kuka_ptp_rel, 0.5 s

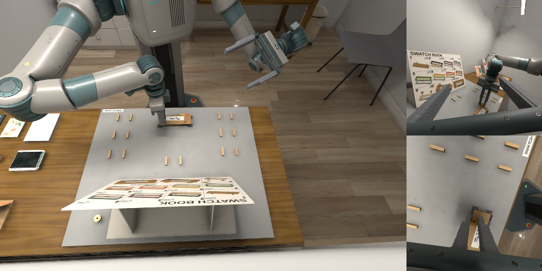R joints 82 43 -92 135 -99 89 -160, 428 -174 51, 0 0 -100, -95 31 0, 20. L joints 28 26 -1 122 -75 76 -9, 513 100 283, 9 -99 -7, -91 -11 39, 128. Torso joints 656. Base. Camera 925 -255 722, -45 25 -86, 45 89 2

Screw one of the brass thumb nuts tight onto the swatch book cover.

R: PTP_REL {A1 -0.37, A2 -0.20, A3 -0.20, A4 0.03, A5 -0.52, A6 -0.10, A7 0.26}
R: GRIP(11.8)
L: PTP_REL {A1 -0.07, A2 0.00, A3 0.01, A4 0.03, A5 -0.01, A6 0.00, A7 -0.05}
